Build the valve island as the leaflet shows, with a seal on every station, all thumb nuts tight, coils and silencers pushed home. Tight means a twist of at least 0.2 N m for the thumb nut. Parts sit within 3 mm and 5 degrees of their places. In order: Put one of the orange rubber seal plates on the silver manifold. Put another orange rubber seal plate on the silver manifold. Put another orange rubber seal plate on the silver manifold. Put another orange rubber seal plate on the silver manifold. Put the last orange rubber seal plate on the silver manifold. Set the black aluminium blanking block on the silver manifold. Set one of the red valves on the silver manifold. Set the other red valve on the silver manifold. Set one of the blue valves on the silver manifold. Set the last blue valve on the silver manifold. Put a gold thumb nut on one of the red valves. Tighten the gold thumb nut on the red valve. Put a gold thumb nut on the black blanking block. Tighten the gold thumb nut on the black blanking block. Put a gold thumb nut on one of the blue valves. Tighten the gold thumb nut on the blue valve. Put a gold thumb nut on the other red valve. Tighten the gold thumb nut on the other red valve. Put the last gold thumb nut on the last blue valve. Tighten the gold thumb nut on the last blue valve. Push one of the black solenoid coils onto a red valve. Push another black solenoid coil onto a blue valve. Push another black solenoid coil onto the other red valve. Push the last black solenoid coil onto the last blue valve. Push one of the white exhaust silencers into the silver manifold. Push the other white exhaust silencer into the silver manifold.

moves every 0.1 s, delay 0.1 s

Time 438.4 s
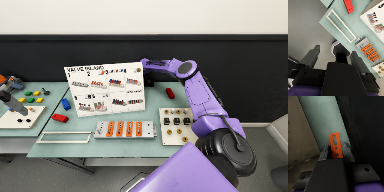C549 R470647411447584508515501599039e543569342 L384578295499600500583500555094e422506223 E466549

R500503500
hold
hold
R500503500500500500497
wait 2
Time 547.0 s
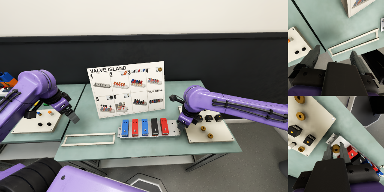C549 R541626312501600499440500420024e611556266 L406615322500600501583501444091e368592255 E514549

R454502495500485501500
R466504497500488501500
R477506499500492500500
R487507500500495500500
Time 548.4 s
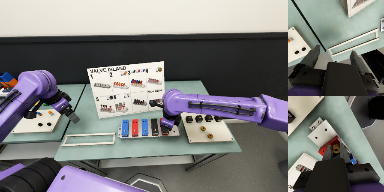C549 R524630311500600499456499410024e599558278 L406616322500600501583501444091e368592254 E514549

R500504500
R500504500
R500503499
hold
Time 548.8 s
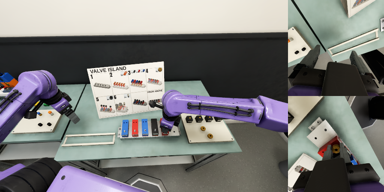C549 R524631311501600499456499410024e599559278 L406616322500600501583501444091e368592254 E514549

hold
R500502499
R500503499
R500503499500503500500
R500503499500508500500
R500503499500515500500
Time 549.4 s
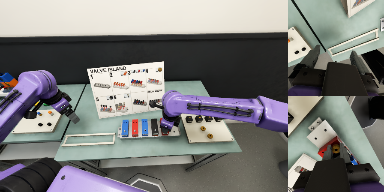C549 R524632311501600499453500411024e598559279 L406616322500600501583501444091e368592255 E514549

R500503499500520500500
R500503499500524500500
R500503499500525500500
R500503499500526500500
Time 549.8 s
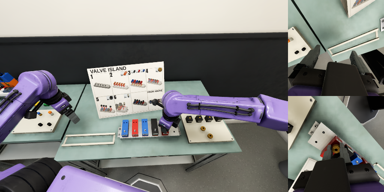C549 R524632311500600499437500423024e598557278 L406616322500600501583501444091e368592255 E514549

R500503499500526500500e498495499
R500503499499527500500
R500503499499526500500
R500503499500526500500
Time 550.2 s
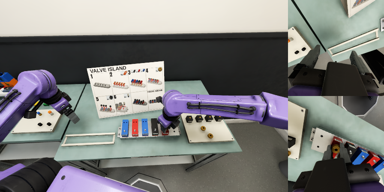C549 R524631311500600499415500447024e597553278 L406615322500600501583501444091e368592255 E514549

R500503500500526500500
R500503499500526500500
R500503499500527500500e497494500
R500502499500527501500
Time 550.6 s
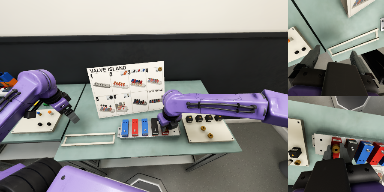C549 R523631311500600500405500470024e596550278 L406615323500600501583501444091e367592255 E514549

R500502499499527501500
R500502499499526500500
R500502499499526500500
R500502499500526500500
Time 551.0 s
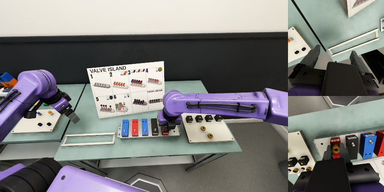C549 R523631311499600500400499502024e594547277 L406615322500600501583501444091e368592255 E514549

R500502499500526500500
R500502499500526500500
R500502499500525500500e496494499
R500502499500519500500
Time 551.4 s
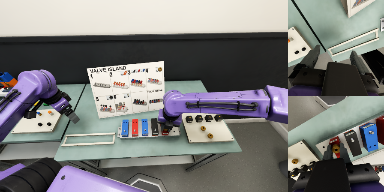C549 R523631311499600500404499527024e593544277 L406615322500600501583501444091e368592255 E514549

hold
hold
hold
hold
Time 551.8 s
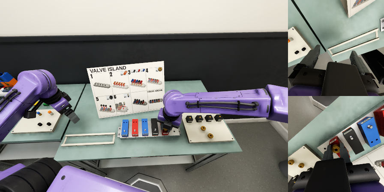C549 R523631311499600500408499539024e592543276 L406615322500600501583501444091e368592255 E514549

R500502499500508500500
R500503499500518500500
R500503499500532500500
R500502499500542500500
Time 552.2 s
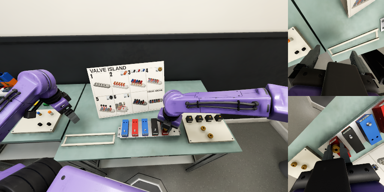C549 R523631311499600500415499553024e591541276 L406615322500600501583501444091e367592255 E514549

R500503499500549500500e487483498
R499503499500553500500
R500503499500554501500
R500503499500554501500
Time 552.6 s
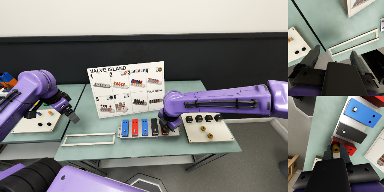C549 R523631312499600501456499590024e587535275 L406615323500600501583501444091e367592255 E514549

R500503499500554500500e482481495 L500500500
R500503499499554500500
R500503499499555500500
R500502499499555500500
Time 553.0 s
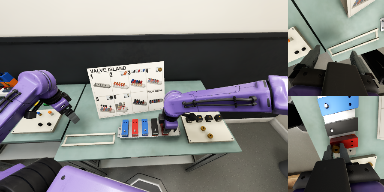C549 R523631313499600501514499599024e581528273 L406615322500600501583501444091e367592255 E514549

R500502499500555500500
R500502499500554500500e475483493
R500502500500554500500
R500503500500554500500
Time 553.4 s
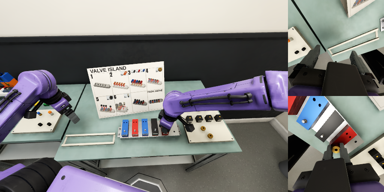C549 R524631313500600501568499574024e573522270 L406615322500600501583501444091e368592255 E514549

R500503500500554500500
R500503500500555500500
R500503500500555500500
R500502500500555500500e472491491
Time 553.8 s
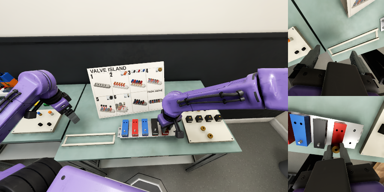C549 R524632313500600501596499530024e566518268 L406615322500600501583501444091e368592255 E514549

R500502500500554500500
R500502500500554500500
R500502500500554500500
R500503500500554500500
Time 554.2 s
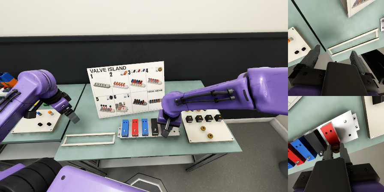C549 R525631313501600500593499463024e555515264 L406615322500600501583501444091e368592255 E514549

R500503500500554500500e476497494
R500503500500554500500e487499498
R500503500500549500500e494501500
R500503500500543500500e497501501
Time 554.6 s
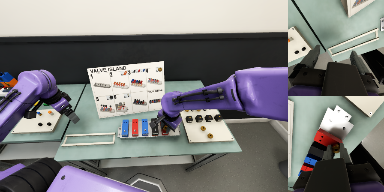C549 R525631312501600500557499418024e550514263 L406615322500600501583501444091e368592255 E514549

R500503500500534500500e499502502
R500503500500525500500
R500503500500516500500
hold
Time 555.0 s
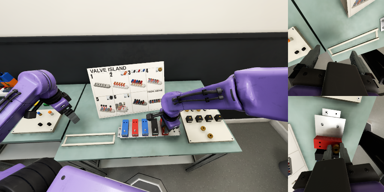C549 R525631312501600500531499405024e550514263 L406615322500600501583501444091e368592255 E514549

hold
hold
hold
R500503500500508500500e503502503
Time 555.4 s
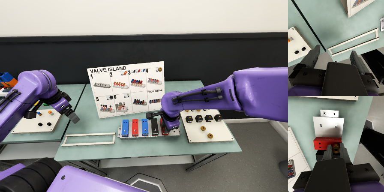C549 R525631312501600500526499403024e549514263 L406615322500600501583501444091e368592255 E514549

R500504500500516500500
R500504500500522500500e500502502
R500504500500524500500e500501502
R500503500500525500500
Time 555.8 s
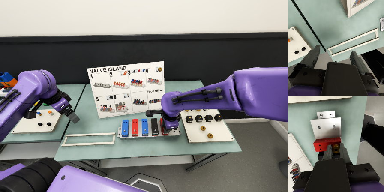C549 R525631312501600500510500400024e549514263 L406615322500600501583501444091e368592255 E514549

R500503500500526500500
R500503500500526500500
R501503500500526500500
R500503499500526500500
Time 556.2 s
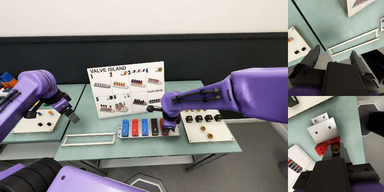C549 R525632311501600499482500402024e548514262 L406615322500600501583501444091e368592255 E514549

R500503499500525500500
R500503499500518500500
hold
hold
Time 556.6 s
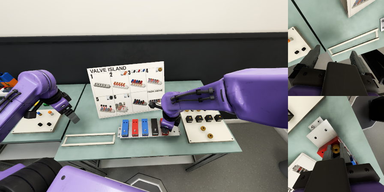C549 R525632311500600499458500409024e543513260 L406615322500600501583501444091e368592255 E514549

hold
hold
R500503499500500500515
R500503499500500500507
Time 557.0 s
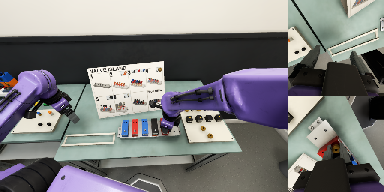C549 R524632311500600499457500410024e543513260 L406615322500600501583501444091e368592255 E514549

hold
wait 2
R501499500
R501499500500493500500e508500503
R501499501500481500500
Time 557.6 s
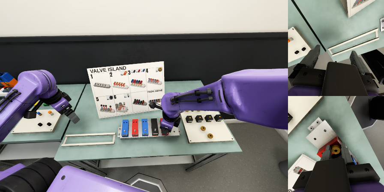C549 R525632311501600499458500409031e543513261 L406615322500600501583501444091e368592255 E514549

R500500500499465500500
R500500501500449500500
R500500500500439500500
R500500500500433500500e535507512
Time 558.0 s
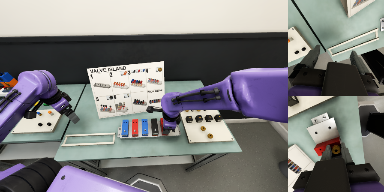C549 R525632311501600499496499400031e548514262 L406615322500600501583501444091e368592254 E514549

R500500500500431500500
R501500500500431500500
R501500501500431500500
R500500500500431500500e537516513
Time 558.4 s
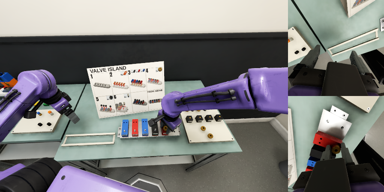C549 R525632312501600500573499432031e562517267 L406615322500600501583501444091e367592254 E514549

R500500500500430500500
R500500500500430500500
R501501500500430500500e535522512
R500500500500431500500
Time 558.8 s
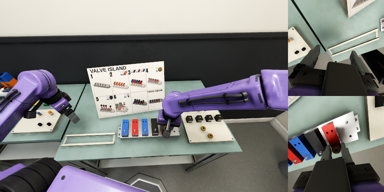C549 R524632313501600501600499504031e573523271 L406615322500600501583501444091e367592254 E514549

R500500500500431500500e532526511
R500500500500431500500
R500500500500431500500
R500500500500431500500e525528508
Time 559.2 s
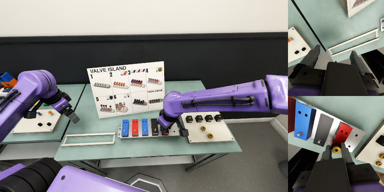C549 R523632313500600501569500573031e583531274 L406615322500600501583501444091e368592254 E514549

R500500500500430500500
R500500500500430500500
R501500501501430500500e520528505
R500500500500431500500
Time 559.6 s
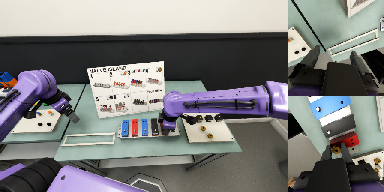C549 R523632312499600500507500600031e589538276 L406615322500600501583501444091e367592254 E514549

R500500500500431500500
R500500500500430500500e514527504
R500500501500430500500
R501500501500430500500e513528503
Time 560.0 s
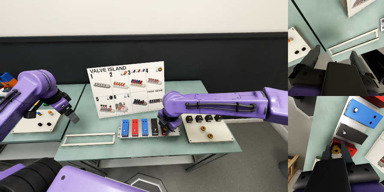C549 R523632311499600500428500570031e595548278 L406615322500600501583501444091e368592255 E514549

R501500500500430500500
R500500500500430501500
R500500500500430501500e508525501
R500500500500431500500
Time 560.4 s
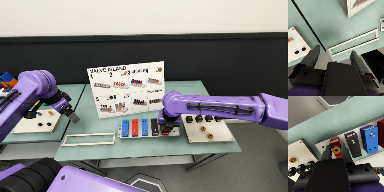C549 R523632311499600499400499499031e598556278 L406615322500600501583501444091e368592254 E514549

R500500500500431500500e506526501
R500500500500431500500
R500500500500436500500
R500500500500446500500e503519501
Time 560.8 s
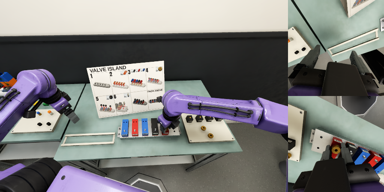C549 R524631311500600499429499430031e600563278 L406614322500600501583501444091e367591255 E514549

R500501500500462500500
R500501500500478500500
hold
hold
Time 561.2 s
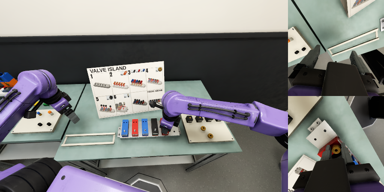C549 R524632311501600499456499410031e600567279 L406615322500600501583501444091e367592255 E514549

hold
hold
R500500499500500500493
hold
R500500500500500500493
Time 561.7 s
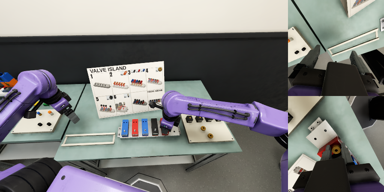C549 R524632311501600499457499410024e600567279 L406615322500600501583501444091e368592255 E514549

hold
hold
R500500500500500500493
R500500500500500500504
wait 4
R500500500500513500500
R500500500500528500500
